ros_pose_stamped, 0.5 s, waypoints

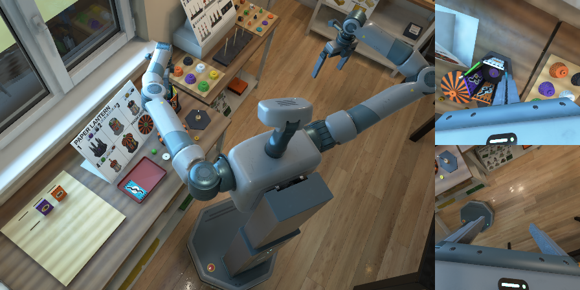R 360 -484 475, 0 0 -100, 0 -100 0, 128. L 798 123 129, 0 0 -100, 89 -45 0, 3. Base. Camera -291 456 1490, 42 -28 -87, -41 -91 9
right_pose: {position: {x: 0.3604, y: -0.4836, z: 0.4751}, orientation: {x: -1.000, y: 0.000, z: 0.001, w: 0.001}}
right_gripper: {position: 0.1280}
left_pose: {position: {x: 0.7979, y: 0.1235, z: 0.1295}, orientation: {x: -0.852, y: -0.523, z: 0.002, w: 0.001}}
left_gripper: {position: 0.0028}
base: {forward: 0.0000, left: 0.0000, turn_left: 0.000}

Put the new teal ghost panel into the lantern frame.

right_pose: {position: {x: 0.3603, y: -0.4837, z: 0.4751}, orientation: {x: -1.000, y: 0.000, z: 0.001, w: 0.001}}
left_pose: {position: {x: 0.7970, y: 0.1237, z: 0.1289}, orientation: {x: -0.852, y: -0.524, z: 0.002, w: 0.002}}
left_gripper: {position: 0.0178}
base: {forward: 0.0000, left: -0.0001, turn_left: 0.000}
